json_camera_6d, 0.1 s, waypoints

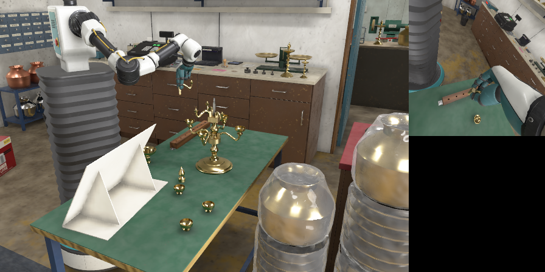R -120 -250 1744, -8 94 34, -32 -35 88, 6, tips 16 36 125, 22 61 127, 4 53 125, -10 38 59, -21 38 54. Base. Camera 740, -1 -93 -37
{"arm": {"position": [-0.120, -0.250, 1.744], "rotation": [-0.945, 0.037, -0.324, -0.316, -0.350, 0.882], "gripper": 0.006, "thumb": [0.016, 0.036, 0.125], "index": [0.022, 0.061, 0.127], "middle": [0.004, 0.053, 0.125], "ring": [-0.010, 0.038, 0.059], "little": [-0.021, 0.038, 0.054]}, "base": [0.000, 0.000, 0.000]}

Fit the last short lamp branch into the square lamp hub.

{"arm": {"position": [-0.114, -0.286, 1.729], "rotation": [-0.897, 0.081, -0.434, -0.434, -0.333, 0.837], "gripper": 0.000, "thumb": [0.016, 0.045, 0.123], "index": [0.022, 0.057, 0.125], "middle": [0.004, 0.048, 0.123], "ring": [-0.010, 0.037, 0.059], "little": [-0.021, 0.038, 0.055]}, "base": [-0.001, 0.000, 0.000]}
